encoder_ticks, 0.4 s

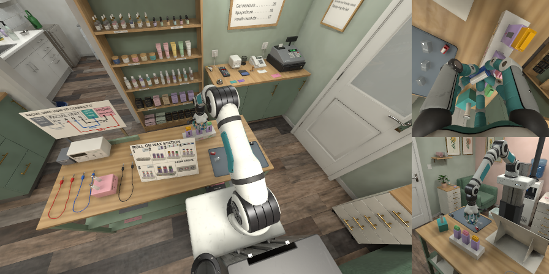R joints -3 56 75 0 49 33, 705 34 204, 0 0 -100, 87 -49 0, 18, tips 0 -18 144, 26 -8 147, 9 13 143, -9 13 143, -26 -8 147. Torso joints 925. Base. Head -14 53. Camera 16 169 1003, 59 -15 -80, -25 -97 0
2015,2688,2904,2047,2602,2420,18,0,-18,144,26,-8,147,9,13,143,-9,13,143,-26,-8,147,925,0,0,2048,1886,2648

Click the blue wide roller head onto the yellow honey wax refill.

1970,2749,2780,2051,2663,2267,3,0,-16,142,9,-3,139,7,6,140,-7,6,139,-8,-4,139,925,0,0,2048,1885,2648
